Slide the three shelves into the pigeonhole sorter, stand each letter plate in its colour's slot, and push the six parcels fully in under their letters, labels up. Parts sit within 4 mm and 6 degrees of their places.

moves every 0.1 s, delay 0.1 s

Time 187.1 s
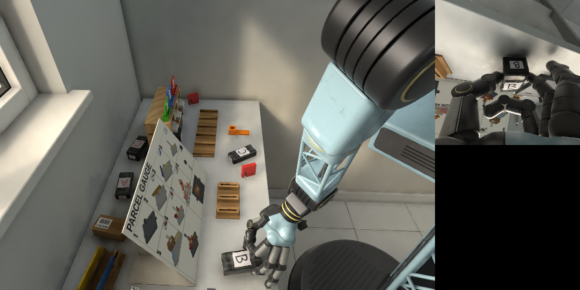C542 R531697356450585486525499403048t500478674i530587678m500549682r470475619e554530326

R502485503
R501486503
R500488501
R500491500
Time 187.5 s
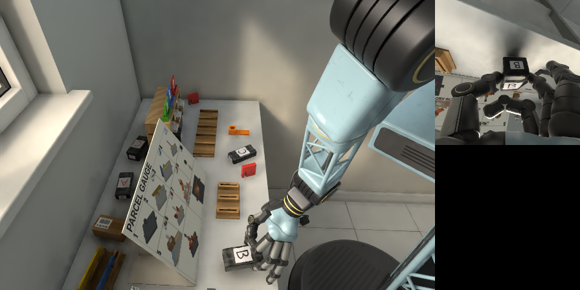C542 R531692357450585487525500403048t500478674i530587678m500549682r470475619e555524327

R500495500
R500498500
hold
hold
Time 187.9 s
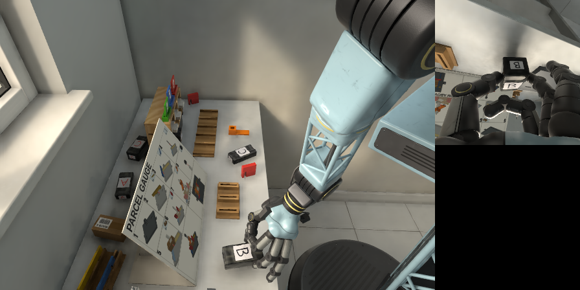C542 R531690357450585487525500403048t500478674i530587678m500549682r470475619e556522328

R501495508
R501491517499501501500
R500487529499502501500
R500486536499503501500
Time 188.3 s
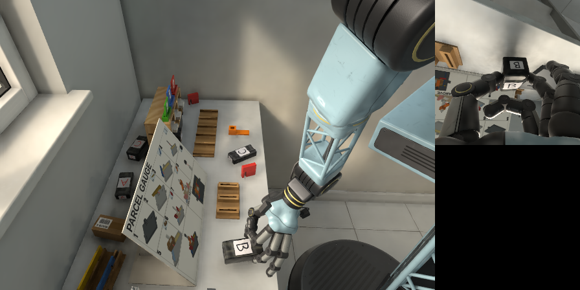C542 R531688361449585487524499403048t500478674i530587678m500549682r470475619e555521330

R499485539498503500500
R499485539498503500500
R498485539498502501500
R499486538499502501500
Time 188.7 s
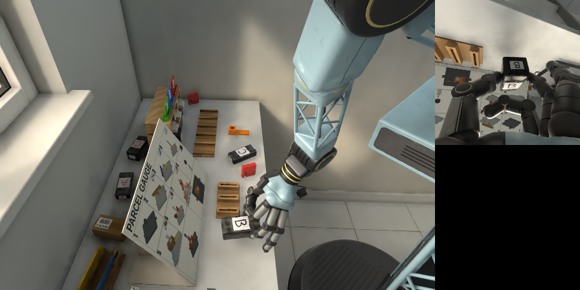C542 R531682377448585487520497402048t500478674i530587678m500549682r470475619e550517343

R497489537499502500500
R495492538499503500500e491496532
R494496539e490501532
R494498540499502500500e490503533
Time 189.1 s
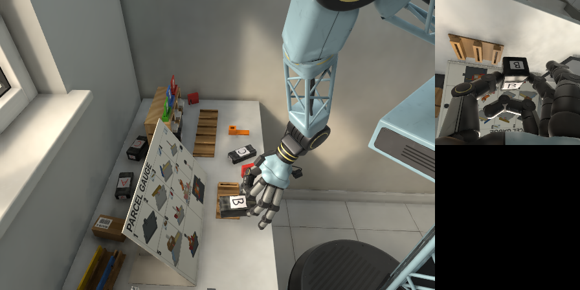C542 R529678392448584488517496402048t500478674i530587678m500549682r470475619e546513356

R494499540499502500500
R494498541499502501500
R495498541499502501500
R496498541499502500500
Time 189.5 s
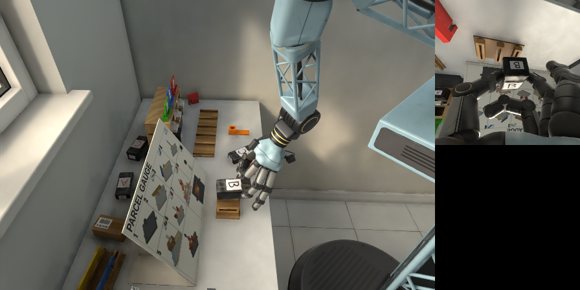C542 R526677408447584488514495401048t500478674i530587678m500549682r470475619e542514370

R496498541499502500500
R495498541499502501500
R494499541499502501500
R493498543499502500500e498503530
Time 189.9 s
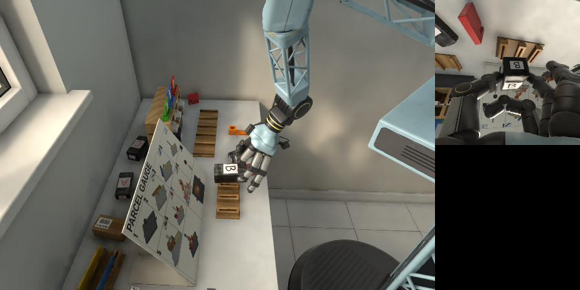C542 R525677425446584488512493401048t500478673i530587678m500549682r470475619e540515385

R492498542499502500500e499502528
R492498540500502500500
R493498540500503500500
R495498540
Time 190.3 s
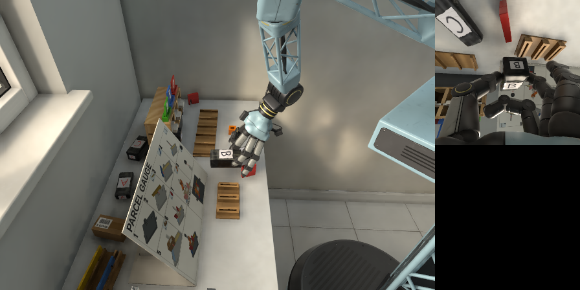C542 R521676441446584489509492401048t500478673i530587678m500549682r470475619e540516397

R495499541499502501500
R493500541499502501500
R490500540
R487499539e501507523
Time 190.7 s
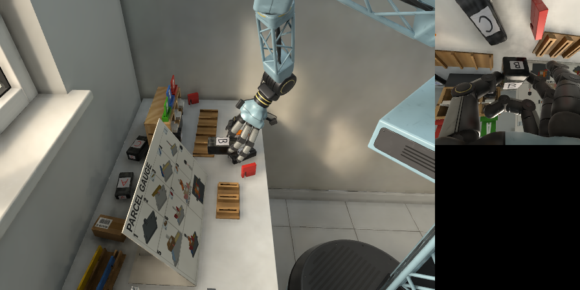C542 R519676458446583489506491401048t500478673i530587678m500549682r470475619e541518409

R484499537499501501500e500509520
R482500536e501509520
R482501536
R481499536500501501500
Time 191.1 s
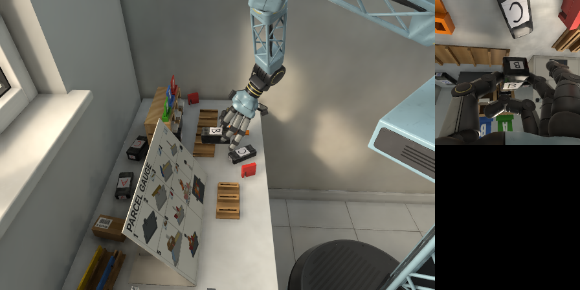C542 R512677473445583489506490401048t500478673i530587678m500549682r470475619e541521418

R480499536
R479500536500501501500
R474501528500501501500
R470501519e497513506
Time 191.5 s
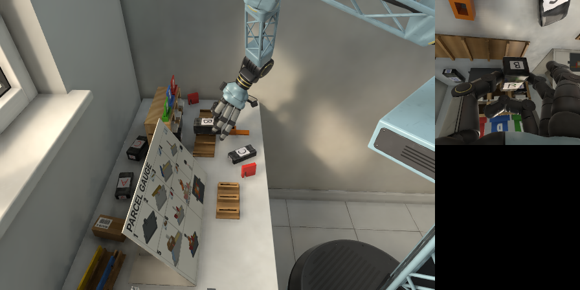C542 R503677487444582489505490401048t500478673i530587678m500549682r470475619e542525427

R471500510e496511500
R478501506e497509500
R488500504e498506500
R495499502e499502500
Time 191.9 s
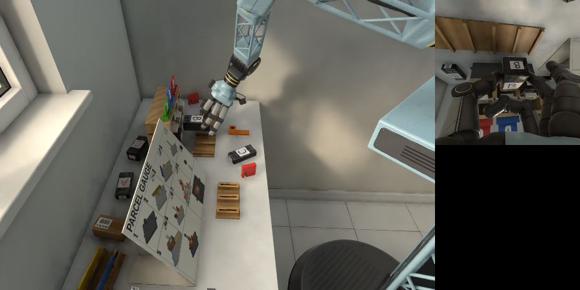C542 R493678492444582489504489401048t500478673i530587678m500549682r470475619e541529429

hold
hold
hold
R498500500
R495500500
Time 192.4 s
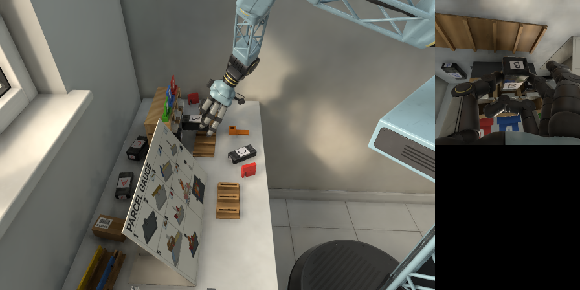C542 R492677492444582489504490401048t500478673i530587678m500549682r470475619e541529429

R491500501
R488499501
R487500501
R487500501
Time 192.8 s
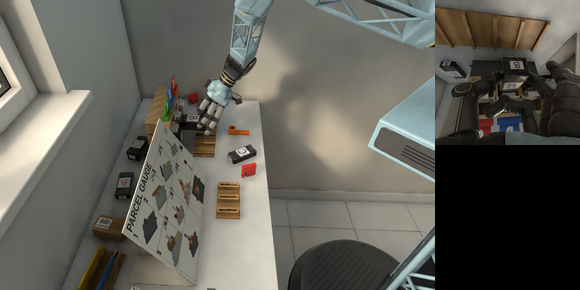C542 R489678492444582489504490401048t500478673i530587678m500549682r470475619e540530428

R487500501
R487499500
R486499500
R486498500
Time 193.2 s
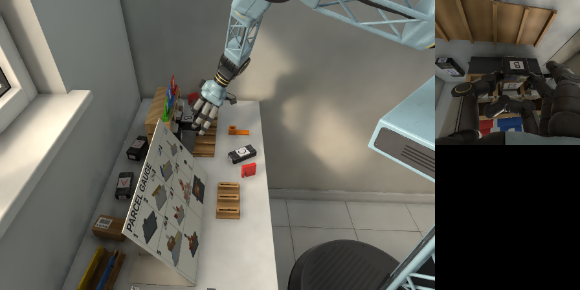C542 R484678492444582489504490401048t500478673i530587678m500549682r470475619e540532428

R487499501
R487499501
R487500502
R486500502
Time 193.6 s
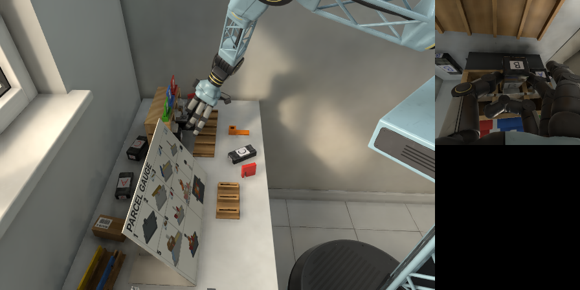C542 R478678493444582489504490401048t500478673i530587678m500549682r470475619e539533428

R488501501
R489503500
R491503500
R493502500
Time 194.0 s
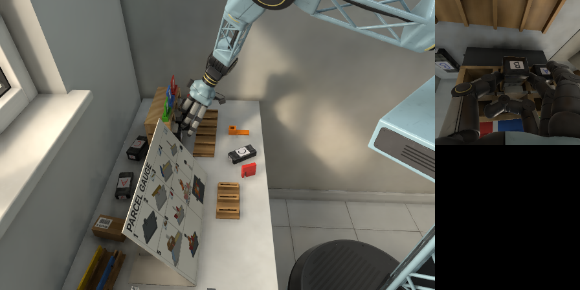C542 R473678493444582489504490401048t500478673i530587678m500549682r470475619e539536428

R496500500
hold
hold
hold
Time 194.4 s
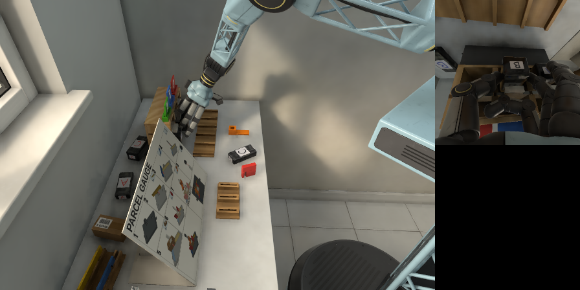C542 R471679493444582489504490401048t500478673i530587678m500549682r470475619e538537428

Rt500490500m500507500
Rt500485500m500511500
Rt500482500m500514500
Rt500483500m500507500
Rt500491500m500497500
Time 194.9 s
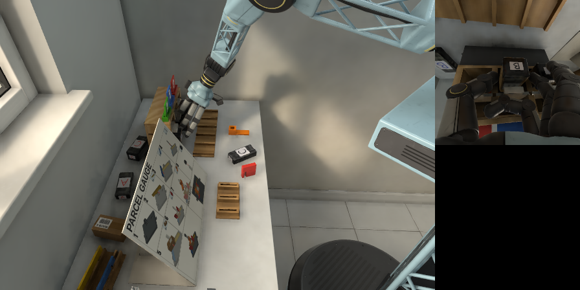C542 R471679493444582489504490401067t500467673i530587678m500558682r470475619e538537428

Rt500503500m500490499
Rt500507501m500492500
Rt500506500m500497500
R499500500500499500500
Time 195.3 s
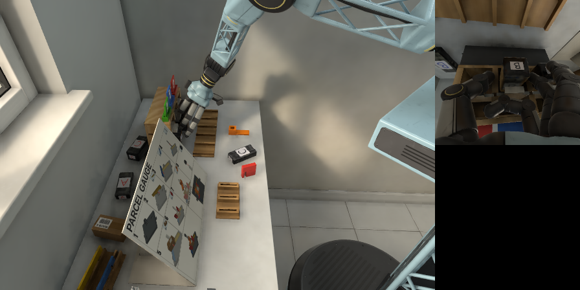C542 R471679493444582489504490401066t500463674i530587678m500552681r470475619e538537428

hold
hold
hold
R503500499
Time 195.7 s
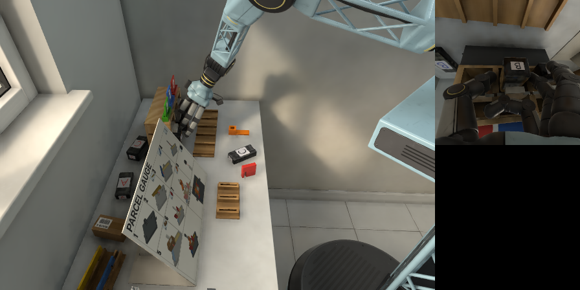C542 R471679493444582489504489401064t500465673i530587678m500552682r470475619e538537428

R506500498
R511500498
R514500498t500501500m500501499
R515501499m500501498
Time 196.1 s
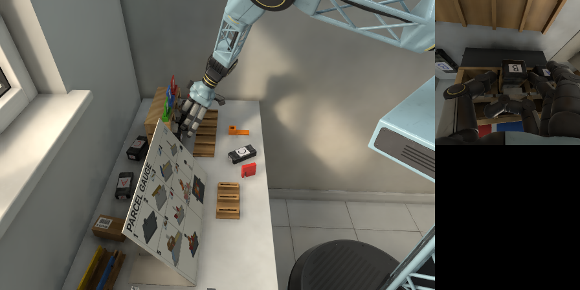C542 R474679492444582489505490401064t500466673i530587678m500552682r470475619e538536428

R515502498m500502497
R515502498
R515502497500501500500
R512503494504504501500e497496487
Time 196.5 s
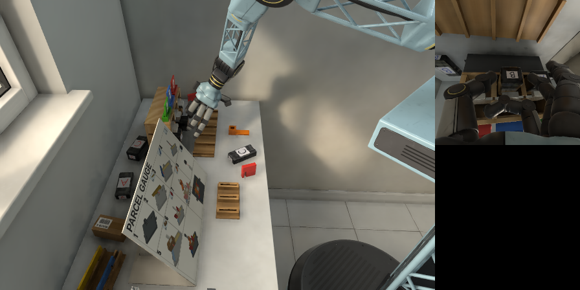C542 R480680492444582489505490401064t500466673i530587678m500554679r470475619e539534428

R510504491507506501500e495495478
R507504490507506501500e494497475
R505502493506506500500e496497481
R503502497e498497488
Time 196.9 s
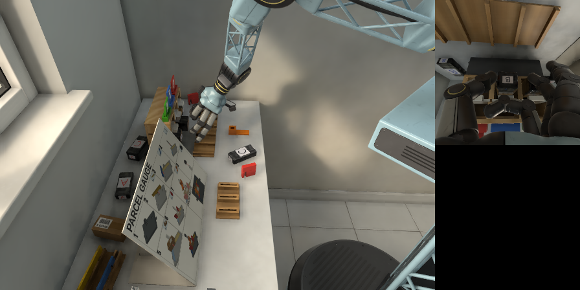C542 R483681489442581499497497400065t500466673i530587678m500554679r470475619e538532422

Re499499495
hold
hold
hold
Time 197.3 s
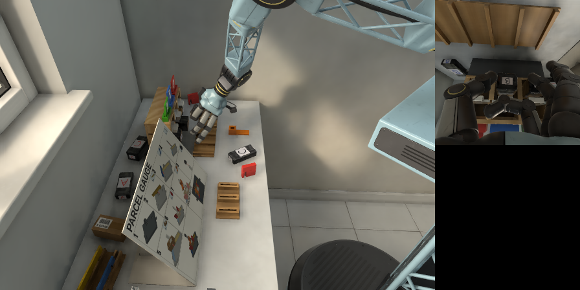C542 R484681488442582503495500400065t500466673i530587678m500554679r470475619e537532419

hold
Rt500512503m500484500
Rm500487501
Rt500514502m500488501
Rt500510500m500488501
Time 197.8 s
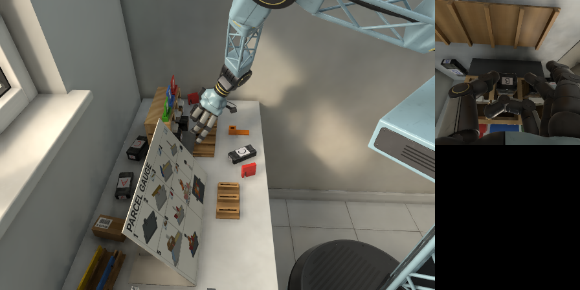C542 R484681488442582503495500400047t500473676i530587678m500544679r470475619e537532419

Rm500488501
Rm500487500
Rm500487499
Rm500486498
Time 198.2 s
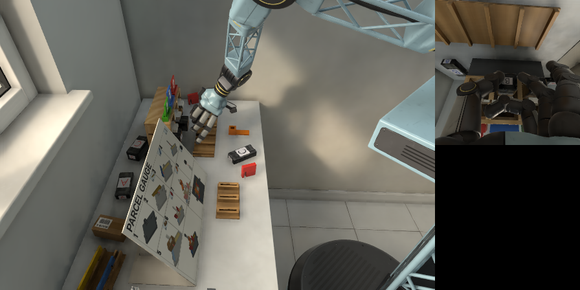C542 R484681488442582503495500400025t500483676i530587678m500530680r470475619e537532419

hold
hold
hold
R499499501
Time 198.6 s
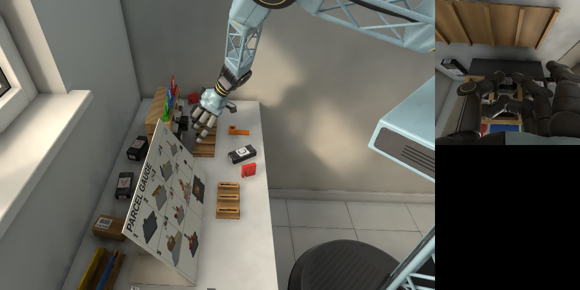C542 R484681488442582503495500400011t500483676i530587678m500517678r470475619e537532419

R497499501
R495499501
R493500500
R492500501
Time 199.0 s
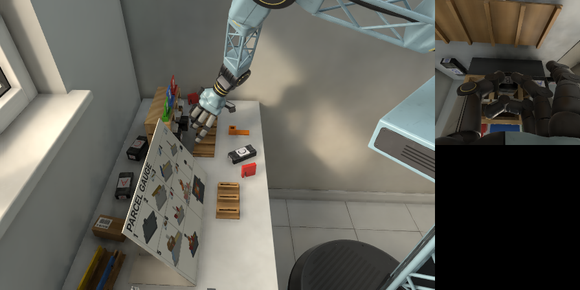C542 R482681489442582503495500400011t500483676i530587678m500517678r470475619e537532419

R492499502
R492499502
R492500501
R492500501
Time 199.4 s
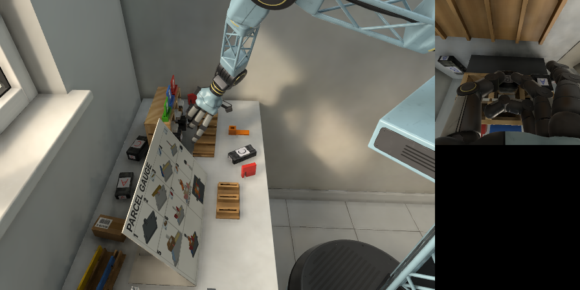C542 R479681489442582502495499400010t500483676i530587678m500517678r470475619e537533419

R492500501
R493499501
R495500500
Rt500500501
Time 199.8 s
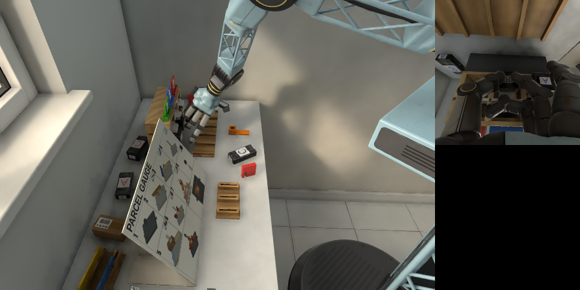C542 R477681489443582503495500400010t500484675i530587678m500517678r470475619e537533420

Rt500499501
Rt500498502m500499500
Rt500497502
Rt500496502
Rt500495502
hold
R497500500t500494501
R500500500t500494501m500501500
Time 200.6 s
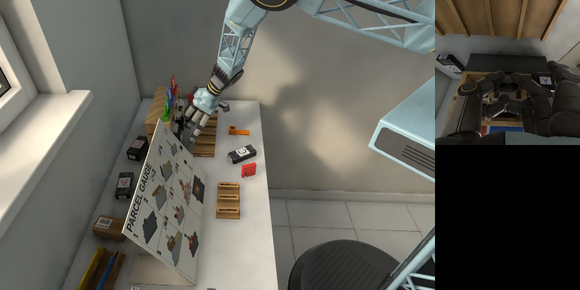C542 R477681489443582503494500400009t500483676i530587678m500516678r470475619e537533419

R504500498t500495500
R508500495t500497500m500502501
R510500490t500502499m500501500
R507499485t500504499
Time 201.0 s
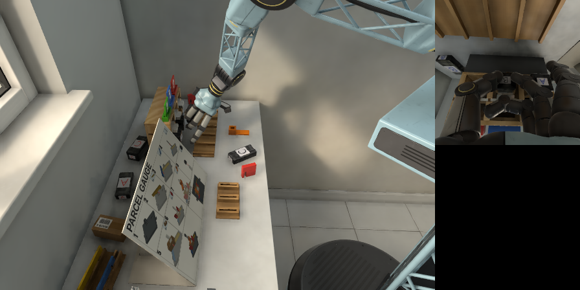C542 R479681488442582503495500400015t500479676i530587678m500517678r470475619e537533419

R503500482
R501500482t500503500
R501501483
R500500483m500499500
